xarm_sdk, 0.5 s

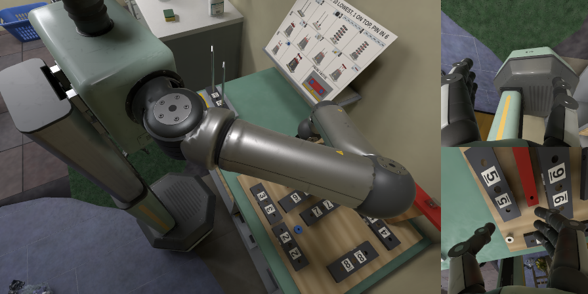R 425 -380 946, 1 0 -100, -45 -89 -1, 65, tips 0 -42 145, 23 41 147, 0 40 146, -23 41 147. L -22 362 471, -17 -12 -98, 96 -25 -13, 126, tips 0 76 145, 23 -74 147, 0 -74 147, -23 -74 147. Base. Camera -36 -481 1701, 34 38 -86, 77 -64 2
right.set_servo_cartesian([424.8, -379.7, 945.9, -179.5, -0.3, -27.0])
right.set_gripper_position(438)
right.move_thumb(0.0, -42.4, 144.7)
right.move_index(23.0, 40.6, 146.8)
right.move_middle(0.0, 40.4, 146.4)
right.move_ring(-23.0, 40.7, 146.8)
left.set_servo_cartesian([-22.0, 362.2, 471.2, -172.2, 9.1, 76.7])
left.set_gripper_position(850)
left.move_thumb(0.0, 75.7, 144.9)
left.move_index(23.0, -74.1, 146.5)
left.move_middle(0.0, -74.1, 146.5)
left.move_ring(-23.0, -74.1, 146.5)
base.move(0.0, 0.0, 0.0)

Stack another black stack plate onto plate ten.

right.set_servo_cartesian([416.3, -491.2, 899.4, -180.1, -0.7, -9.2])
right.set_gripper_position(443)
right.move_thumb(0.0, -42.8, 144.7)
right.move_index(23.0, 40.3, 146.8)
right.move_middle(0.0, 40.7, 146.4)
right.move_ring(-23.0, 40.9, 146.8)
left.set_servo_cartesian([-21.8, 362.3, 471.3, -172.2, 9.1, 76.7])
base.move(0.0, 0.1, 0.0)
